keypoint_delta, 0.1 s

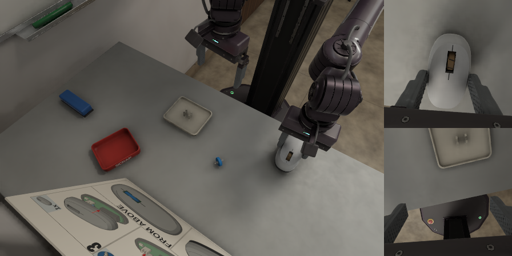R 64 445 451, 0 100 0, -73 0 68, 110. L 253 547 281, 0 100 0, -86 0 52, 55. Camera 595, -1 85 53, 100 1 0

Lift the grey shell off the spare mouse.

R500500500500500500500500500 L499502500505500497496500502
